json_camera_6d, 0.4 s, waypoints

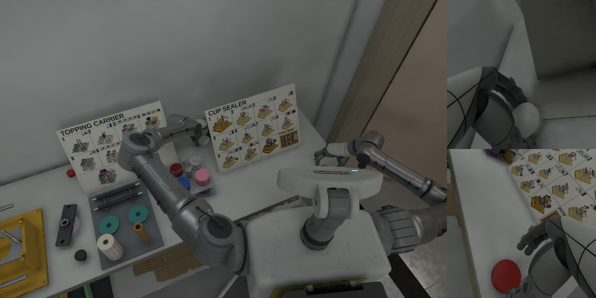R 455 71 1366, 0 58 81, -91 -34 24, 66, tips 12 10 134, 26 92 135, 7 92 135, -10 43 71. L -94 -45 1500, 6 59 80, -65 63 -42, 60, tips 12 -11 134, 26 -87 136, 7 -87 136, -11 -44 71. Base. Camera 1203, -1 -59 -81
{"right": {"position": [0.455, 0.071, 1.366], "rotation": [-0.410, 0.743, -0.530, -0.912, -0.335, 0.236], "gripper": 0.066, "thumb": [0.012, 0.010, 0.134], "index": [0.026, 0.092, 0.135], "middle": [0.007, 0.092, 0.135], "ring": [-0.010, 0.043, 0.071]}, "left": {"position": [-0.094, -0.045, 1.500], "rotation": [0.754, 0.503, -0.422, -0.654, 0.630, -0.418], "gripper": 0.060, "thumb": [0.012, -0.011, 0.134], "index": [0.026, -0.087, 0.136], "middle": [0.007, -0.087, 0.136], "ring": [-0.011, -0.044, 0.071]}, "base": [0.000, 0.000, 0.000]}

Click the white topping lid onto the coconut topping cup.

{"right": {"position": [0.455, 0.071, 1.366], "rotation": [-0.410, 0.742, -0.530, -0.912, -0.335, 0.236], "gripper": 0.066, "thumb": [0.012, 0.010, 0.134], "index": [0.026, 0.091, 0.135], "middle": [0.007, 0.091, 0.135], "ring": [-0.010, 0.043, 0.071]}, "left": {"position": [-0.093, -0.042, 1.503], "rotation": [0.755, 0.500, -0.424, -0.653, 0.637, -0.411], "gripper": 0.040, "thumb": [0.012, -0.012, 0.134], "index": [0.026, -0.077, 0.136], "middle": [0.007, -0.083, 0.136], "ring": [-0.011, -0.044, 0.072]}, "base": [0.000, 0.000, 0.000]}
